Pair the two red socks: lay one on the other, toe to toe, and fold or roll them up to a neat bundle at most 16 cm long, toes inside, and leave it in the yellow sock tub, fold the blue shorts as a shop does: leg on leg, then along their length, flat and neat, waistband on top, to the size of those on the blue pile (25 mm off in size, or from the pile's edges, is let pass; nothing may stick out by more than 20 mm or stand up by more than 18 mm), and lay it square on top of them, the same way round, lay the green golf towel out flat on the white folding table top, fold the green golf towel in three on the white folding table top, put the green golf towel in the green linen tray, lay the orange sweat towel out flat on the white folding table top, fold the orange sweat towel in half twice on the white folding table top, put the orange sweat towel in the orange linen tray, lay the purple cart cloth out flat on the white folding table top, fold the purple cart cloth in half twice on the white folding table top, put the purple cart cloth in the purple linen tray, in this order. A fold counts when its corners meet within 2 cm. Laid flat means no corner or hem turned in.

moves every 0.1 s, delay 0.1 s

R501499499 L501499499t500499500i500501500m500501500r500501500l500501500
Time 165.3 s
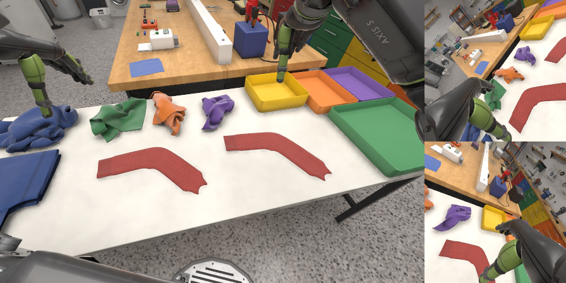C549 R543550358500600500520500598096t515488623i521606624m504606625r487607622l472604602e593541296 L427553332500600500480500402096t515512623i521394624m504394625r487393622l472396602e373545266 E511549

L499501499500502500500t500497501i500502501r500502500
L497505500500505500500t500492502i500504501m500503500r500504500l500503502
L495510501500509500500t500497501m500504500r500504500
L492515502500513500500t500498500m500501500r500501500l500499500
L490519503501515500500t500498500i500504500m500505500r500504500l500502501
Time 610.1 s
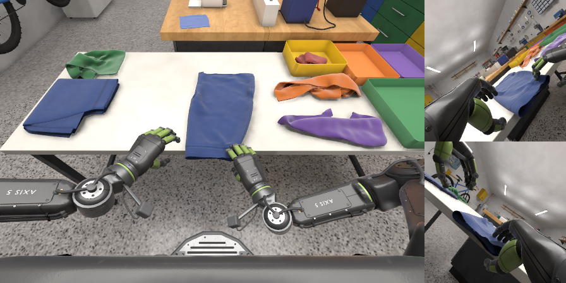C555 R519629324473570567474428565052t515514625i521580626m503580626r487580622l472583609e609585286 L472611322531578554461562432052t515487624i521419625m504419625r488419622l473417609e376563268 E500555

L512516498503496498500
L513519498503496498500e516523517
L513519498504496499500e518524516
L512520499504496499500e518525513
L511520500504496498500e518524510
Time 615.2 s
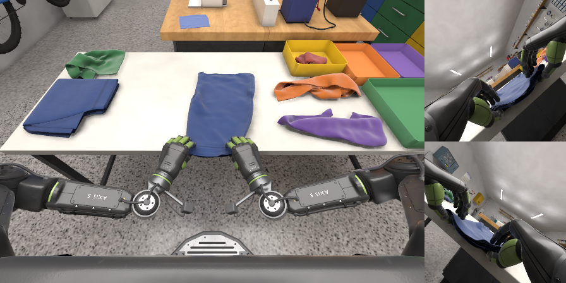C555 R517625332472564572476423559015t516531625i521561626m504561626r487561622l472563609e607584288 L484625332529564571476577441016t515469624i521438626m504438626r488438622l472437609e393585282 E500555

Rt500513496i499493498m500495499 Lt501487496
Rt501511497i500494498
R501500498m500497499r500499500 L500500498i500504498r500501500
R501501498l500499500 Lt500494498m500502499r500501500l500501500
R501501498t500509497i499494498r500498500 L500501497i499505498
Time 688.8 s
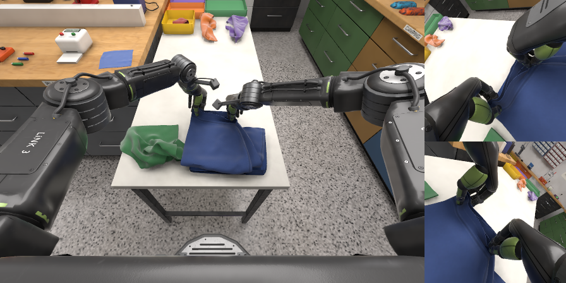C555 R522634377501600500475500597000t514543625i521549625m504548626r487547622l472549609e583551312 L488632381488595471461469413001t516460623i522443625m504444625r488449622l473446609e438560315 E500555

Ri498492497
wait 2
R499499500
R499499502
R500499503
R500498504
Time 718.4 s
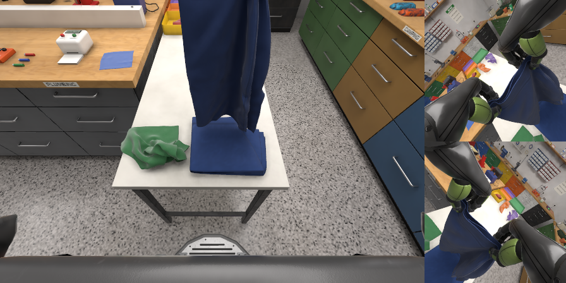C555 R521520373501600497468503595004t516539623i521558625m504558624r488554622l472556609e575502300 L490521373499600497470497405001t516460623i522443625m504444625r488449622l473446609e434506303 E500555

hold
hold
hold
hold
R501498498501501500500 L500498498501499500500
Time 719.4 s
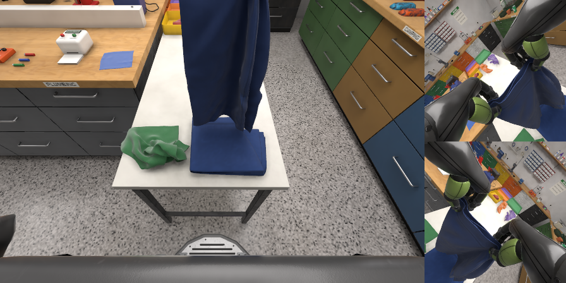C555 R522520373500600501471499596004t516539623i521558625m504558624r488554622l472556609e578502299 L490519373500600500472500404001t516460623i522443625m504444625r488449622l473446609e433505303 E500555

R503499498504502501500 L502494497504497498500e498498498
R503499498504502501500 L501495498504498499500
R502499498 L501495498503499500500
R502499498501501501500 L500496498502499500500
R501499499501501500500
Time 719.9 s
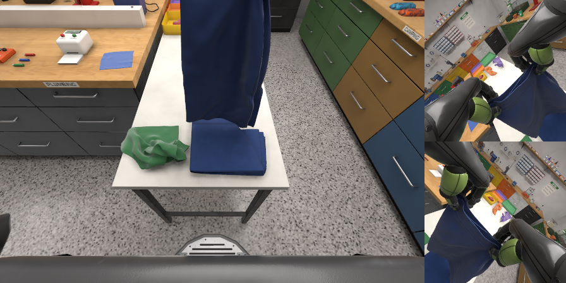C555 R524520373498600507475492596004t516539623i521558625m504558624r488554622l472556609e583502297 L492517373502600507476508403001t516460623i522443625m504444625r488449622l473446609e432504301 E500555

hold
hold
hold
hold
hold
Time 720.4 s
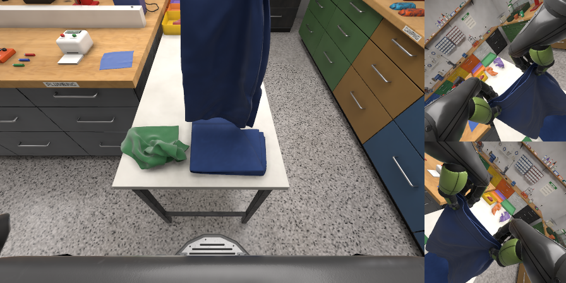C555 R524520374498600508475492597004t516539623i521558625m504558624r488554622l472556609e583502297 L492517373502600508477508403001t516460623i522443625m504444625r488449622l473446609e432503301 E500555

hold
hold
hold
hold
hold
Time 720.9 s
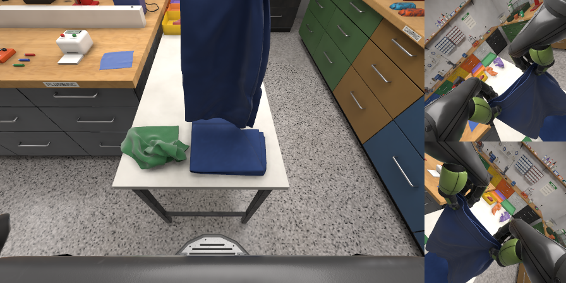C555 R524520374498600508475492597004t516539623i521558625m504558624r488554622l472556609e583502297 L492517373502600508477508403001t516460623i522443625m504444625r488449622l473446609e432503301 E500555

hold
hold
hold
hold
hold
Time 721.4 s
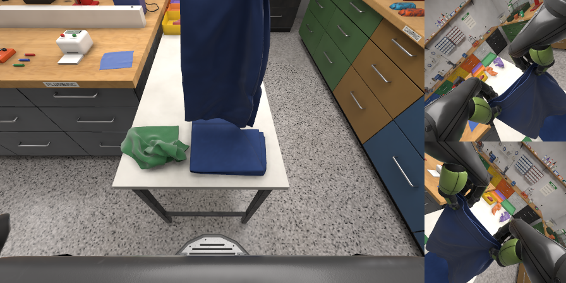C555 R524520374498600508475492597004t516539623i521558625m504558624r488554622l472556609e583502297 L492517373502600508477508403001t516460623i522443625m504444625r488449622l473446609e432503301 E500555

hold
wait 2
R503499501 L503499501
R507499504501500501500 L506499504501500499500
R510500507502500501500 L510499506502500499500
R512500508503500501500 L512500508503500500500
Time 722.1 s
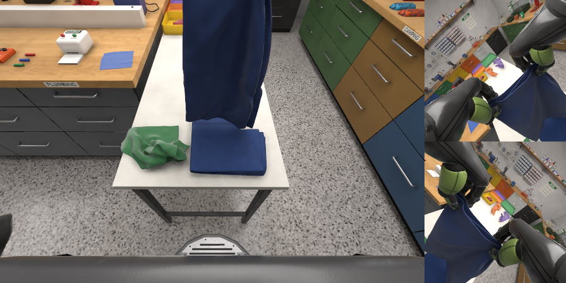C555 R526521375498600509476491597004t516539623i521558625m504558624r488554622l472556609e584503297 L494517375503600509477509403001t516460623i522443625m504444625r488449622l473446609e433504302 E500555

R513501508503500501500 L512501508503500500500
R512502507 L512502507502500499500
R509503504502500500500 L509503505502500499500
R506503502t501509497 L506504503
R503506500501499501500 L503506500
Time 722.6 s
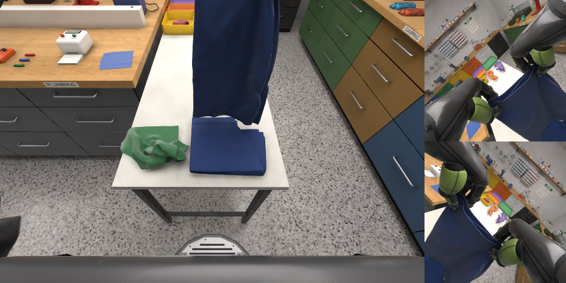C555 R532523380497599513476486596004t516539623i521557625m504558624r488554622l472556609e587506297 L500519380503599513477513404001t516460623i522443625m504444625r488449622l473446609e439505303 E500555

R502509499 L502509499501501500500
R501512498e505504500 L501513499
R501514499500499500500 L500515499500501500500
R500513498 L499514498
R499511496500499499500 L498511496500501500500
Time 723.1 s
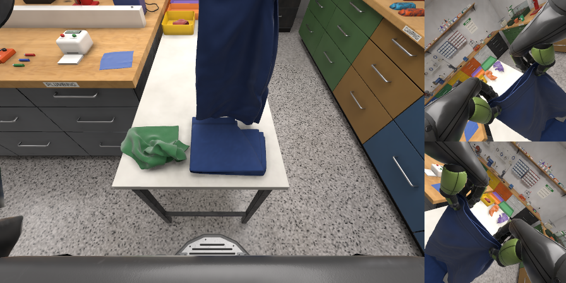C555 R534529380496599513474486596004t516539623i521558625m504558624r488554622l472556609e591508297 L501526380503599513476514404001t516460623i522443625m504444625r488449622l473446609e437508305 E500555

R497508493500499499500 L497509493500502500500e491502500
R495506489499499500500 L495507489
R495505486499499500500 L494506486499501500500
R494505485499499500500 L493506485498501500500
R493504484499499499500 L493506484498501500500
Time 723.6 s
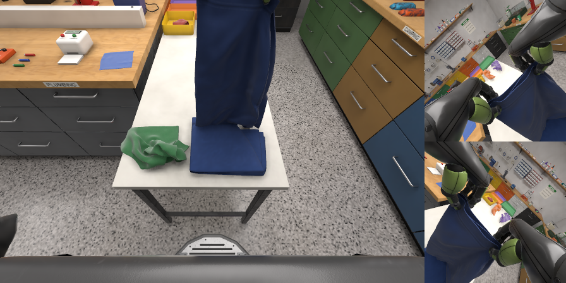C555 R532534376496599512472487595004t516539623i521558625m504558624r488554622l472556609e595510296 L500531376503599512473513404001t516460623i522443625m504444625r488449622l473446609e431509305 E500555

R493504484498499499500 L493506484498501500500
R494504485 L493506485
R494505486499498500500 L493506485499501501500
R494504486499498500500 L494506486499502501500
R494504486499499500500e501498497 L495505486499502500500
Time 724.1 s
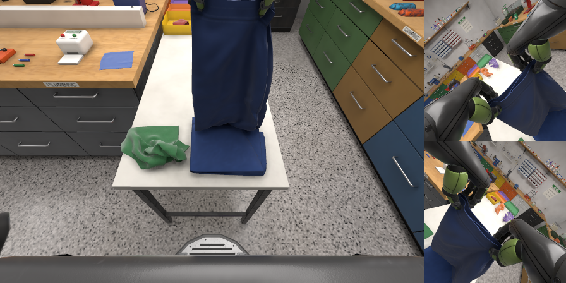C555 R529538368497599510470490595004t516539623i521558625m504558624r488554622l472556609e597510295 L496535368503599510471510405001t516460623i522443625m504444625r488449622l473446609e424510303 E500555

R494503486499499500500 L494505486499501500500
R494503486499498500500 L494505486499501500500
R494503486499498500500 L495505486499502500500e491500496
R495504486 L495506486
R495504487499499499500 L495505486499502501500
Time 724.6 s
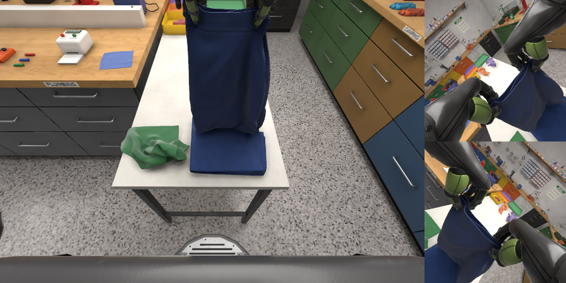C555 R526540361497600508467491594004t516539623i521558625m504558624r488554622l472556609e599509293 L494538361503600508469509405001t516460623i522443625m504444625r488449622l473446609e418511301 E500555

R495504487499498499500 L495505487
R495504486 L495506487499501500500
R495504487499499500500 L495507487499501500500
R495505487499499500500 L495507487
R496506486499499500500 L495507487499501501500
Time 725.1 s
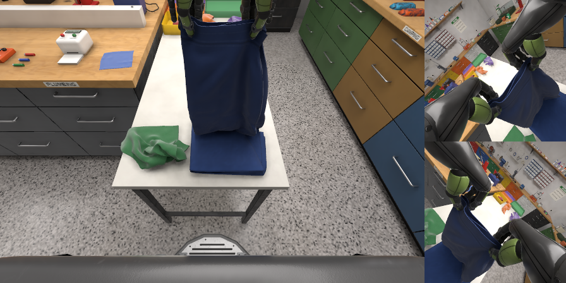C555 R523543355497600507465493593004t516539623i521558625m504558624r488554622l472556609e600510292 L491542355503600507466507406001t516460623i522443625m504444625r488449622l473446609e412513299 E500555

R496506487499499500500 L496507487
R496505487499499499500 L497507487499501500500
R497506487499499499500e501498499 L496508487499501500500
R497506487499499500500e502498498 L496508487499501500500
R497507487 L497508488499501501500
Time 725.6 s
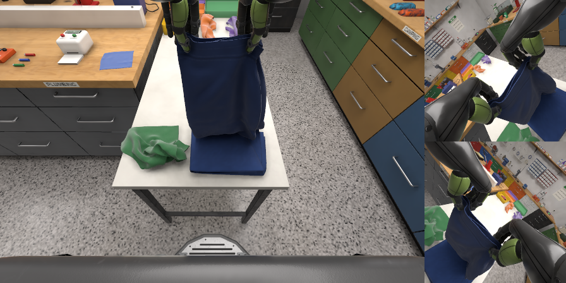C555 R521548348498600505463495593004t516539623i521558625m504558624r488554622l472556609e601510292 L489547348502600505465506407001t516460623i522443625m504444625r488449622l473446609e408515298 E500555

R497507488499499500500 L497508488499501501500
R497506489 L497507489499501500500
R498505491 L498506490
R498504493 L498504492
R499502495 L499502494499500501500
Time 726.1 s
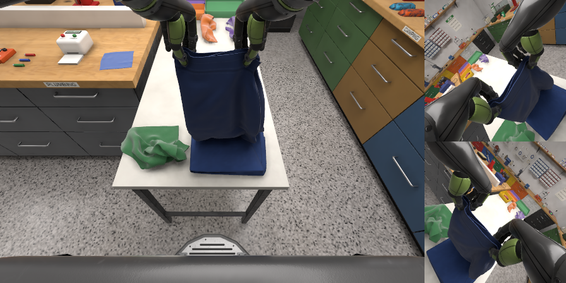C555 R520552343498600504462496592004t516539623i521558625m504558624r488554622l472556609e602510291 L488552343502600504464504407001t516460623i522443625m504444625r488449622l473446609e405516296 E500555

hold
hold
L500499499
R500498498
hold
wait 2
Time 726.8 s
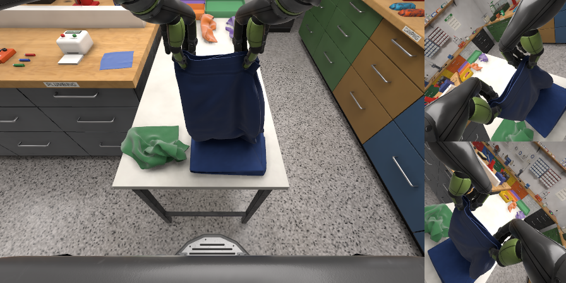C555 R520552342498600504462496592004t516539623i521558625m504558624r488554622l472556609e603510291 L488552342501600503464503407001t516460623i522443625m504444625r488449622l473446609e405517296 E500555

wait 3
R500499497 L499499497
R499499495 L499499494
R499498492500499500500 L499499492500501500500
R499498490 L499499491
R499498489t500510497 L499499490
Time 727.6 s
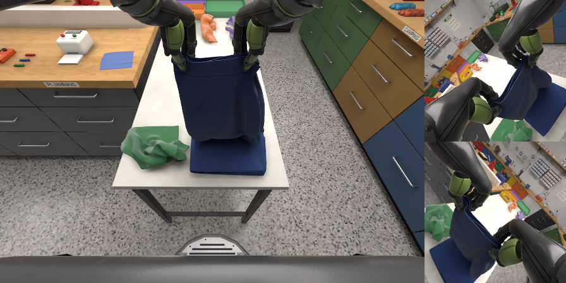C555 R520552340498600504461496592004t516539623i521558625m504558624r488554622l472556609e603510291 L487553340501600503463503407001t516460623i522443625m504444625r488449622l473446609e404517296 E500555

R499498489499500500500 L499499489
R499498489l500499500 L498499489500501500500
R499499489500499499500i499492497m500497499r500498499 L498499490
R499498489 L499499489e496497495
R499498489 L499499489
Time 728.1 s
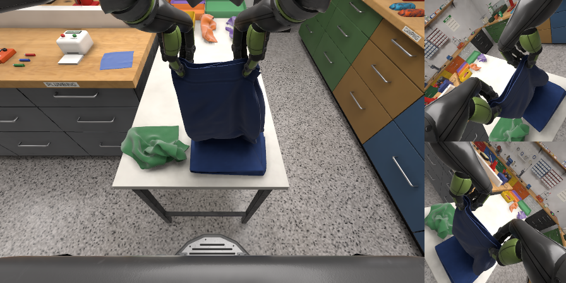C555 R519552335499600503461497592003t516540623i521558625m504558624r488554622l472555609e604510290 L487553335501600503462503408001t516460623i522443625m504444625r488449622l473446609e402516294 E500555

R499498490r500499500e501496497 L498499490500501500500
R499497492 L498499492
R499498494 L499499494
R499499495 L499499496
hold
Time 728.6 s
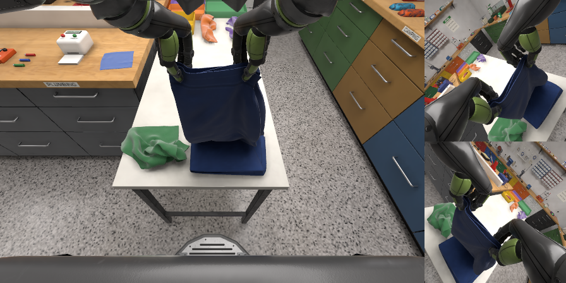C555 R519552331499600503461497592003t516540623i520558625m504558624r488553622l472555609e604508288 L486553331502600503461503408001t516460623i522443625m504444625r488449622l473446609e401515293 E500555

L500499498
hold
hold
hold
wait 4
R500499496497499499500 L500499495498500501500
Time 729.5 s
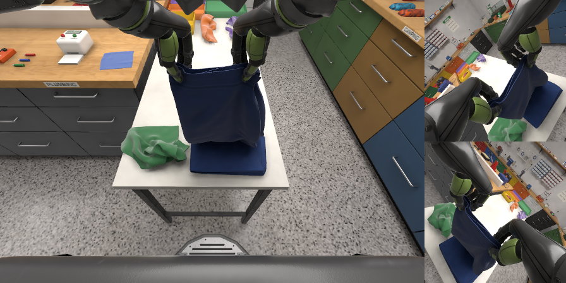C555 R518552331499600503461497592003t516540623i520558625m504558624r488553622l472555609e604508288 L486553331501600503461503408001t516460623i522443625m504444625r488449622l473446609e400515293 E500555

R500499493494498498500 L501499492495501502500
R500499490491498497500 L501499490492502504500
R500499488490498496500 L501500488491502504500
R500500489493498497500 L502501489493501503500
R500501491496498498500 L502502490495501503500
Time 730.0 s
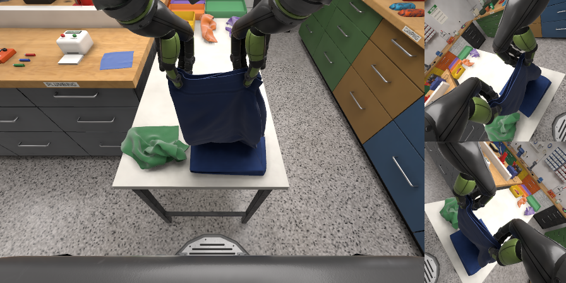C555 R519552326504599490458511590003t516539623i520558625m504557624r488553622l472555609e602507289 L486553326496600491459490409001t516460623i522443625m504444625r488449622l473446609e403514294 E500555

R501503492 L501504492
R501506493499499500500 L501507494500501500500
R501510494 L501510495
R501513495501500500500 L501513495501501499500
R501514496 L501515496
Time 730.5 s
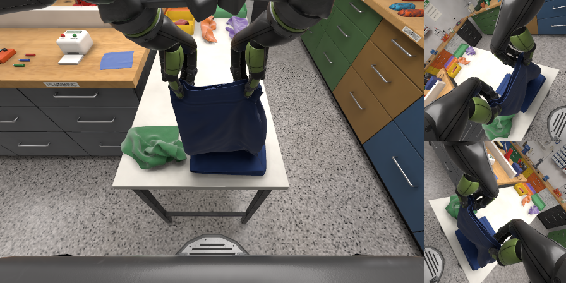C555 R519557323506599488456513589003t516539623i520558625m504557624r488553622l472555609e603509290 L487558323495599489458488410001t516460623i522443625m504444625r488449622l473446609e403516295 E500555

R501515496501499501500e504505500 L501515496501500500500
R502516496501499501500e505505499 L502515496502500500500
R503515496501500501500 L502515495
R502514496501500501500 L501515495501501499500
R501513495 L501514496
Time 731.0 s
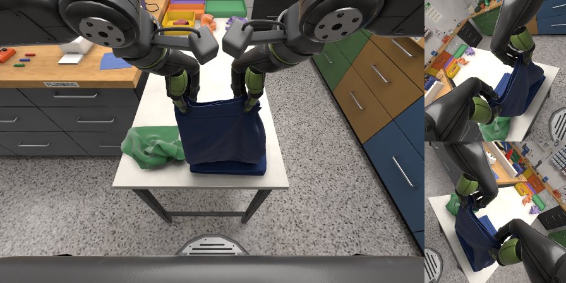C555 R520565322504599490455511589003t516539623i520558625m504557624r488553622l472555609e604511290 L488566322495599491457490410001t516460623i522443625m504444625r488449622l473446609e403518296 E500555

R501513495501499500500 L501513496501500499500
R501513495502499500500 L501513495501500500500e500502501
R501512495 L501512495501501500500
R502512495501500501500 L501512495
R501512495 L501512495501500499500
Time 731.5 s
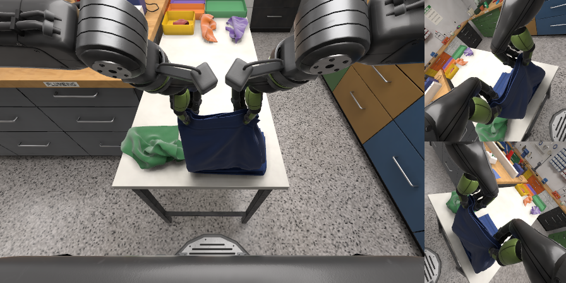C555 R521573320504600492454509589003t516539623i520558625m504557624r488553622l472555609e606514291 L489574320496600492456492411001t516460623i522443625m504444625r488449622l473446609e402521297 E500555

R501512495501499500500 L501513496
R500510495501499500500 L500511496501501500500
R500509496 L500509496501501500500
R501506497 L500506496
R501504498 L500503498
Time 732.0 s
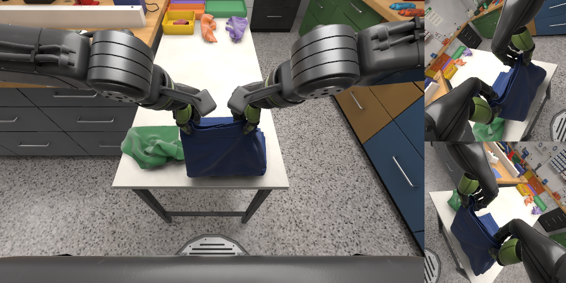C555 R521579318503600493454508588003t516539623i520558625m504557624r488553622l472555609e607518292 L489580318497600494455493411001t516460623i522443625m504444625r488449622l473446609e402524298 E500555

L500501498
hold
hold
L500499499
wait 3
R500500503 L499499504
R499501509e499500502 L499500509500501500500
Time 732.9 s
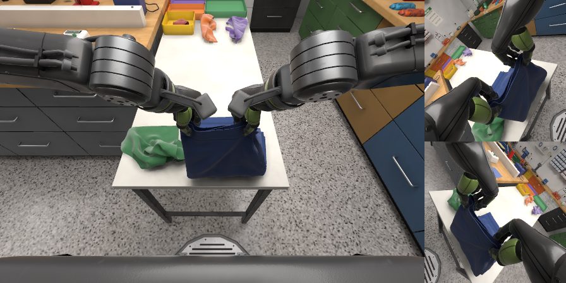C555 R521580318503600493454508588003t516539623i520558625m504557624r488553622l472555609e607519292 L489581318497600494455493411001t516460623i522443625m504444625r488449622l473446609e403525299 E500555

R499502515500499500500e497501503 L499501515
R499503519 L498502519499501500500
R499504521 L498503520
R499505521 L499504521499501501500
R499508521500500499500 L500506521
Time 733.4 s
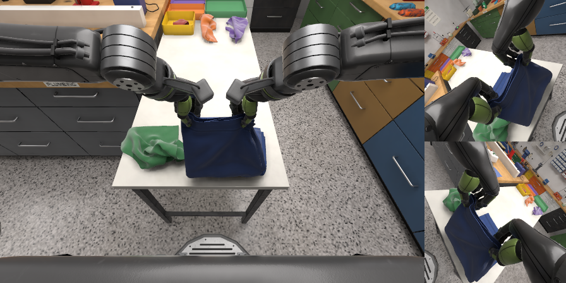C555 R521582327503600493453508588003t516539623i520558625m504557624r488553622l472555609e606520294 L489582327497600493454492412001t516460623i522443625m504444625r488449622l473446609e402527299 E500555

R500510521499500499500 L500509520499500501500e504504505
R499512520 L499511520
R499513519499500500500 L499514520499500500500
R500515519499500499500 L500516520499500500500
R499515519499500499500 L500516519499500501500
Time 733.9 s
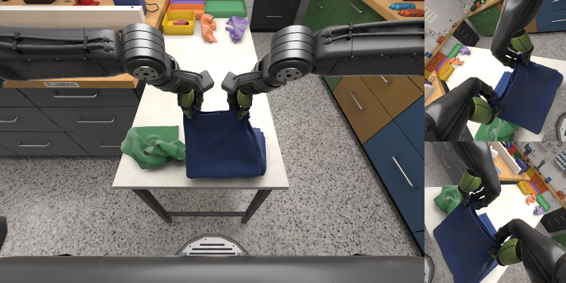C555 R520589339505599490453511588003t516539623i520558625m504558624r488553622l472555609e602525299 L488589339495599490454489412001t516460623i522443625m504444625r488449622l473446609e405531302 E500555

R499515519499500499500e490507509 L499516519
R500516518499500499500e491507508 L500515518499500501500
R500515518e491509509 L500514518
R500514519499500500500e490510509 L500514518499500500500
R499514520499500499500 L499515519499500501500
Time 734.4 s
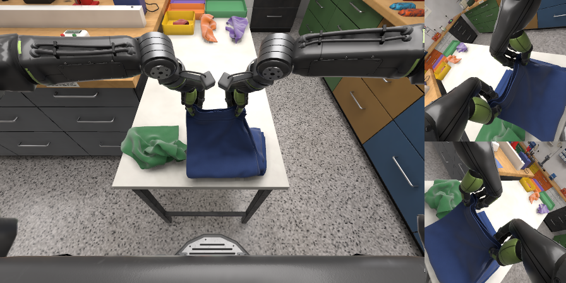C555 R520598349507599488453514587003t516539623i520558625m504558624r488553622l472555609e597530303 L488598349493599487454486412001t516460623i522443625m504444625r488449622l473446609e409537306 E500555

R500516518499500499500 L499516519499500501500
R499514518499500499500 L500514519499500500500
R500515518499500499500 L500515518499500501500
R499515518499500499500 L499515518499500501500
R500515518499500500500 L499516517499500501500
